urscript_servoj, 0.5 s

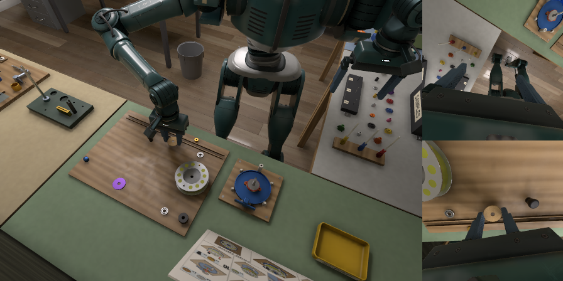R joints 56 65 -77 118 -111 81 58, 371 -276 39, 0 0 -100, -9 -100 0, 38. L joints 98 65 -72 139 -68 103 -102, 278 221 277, 0 0 -100, 0 -100 0, 110. Torso joints 404. Base. Camera 802 -73 681, -58 -10 -81, -19 98 2
servoj([0.9810, 1.1281, -1.3386, 2.0531, -1.9326, 1.4160, 1.0113]) # right
rq_move(167) # right
servoj([1.7188, 1.1265, -1.2639, 2.4249, -1.1895, 1.8050, -1.7873]) # left
rq_move(0) # left
set_torso([0.404])
set_base([0.000, 0.000, 0.0000])

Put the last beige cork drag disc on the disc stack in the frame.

servoj([1.1000, 0.7130, -1.3146, 1.8958, -1.9239, 1.6223, 1.2138]) # right
rq_move(192) # right
servoj([1.7186, 1.1272, -1.2640, 2.4249, -1.1898, 1.8046, -1.7882]) # left
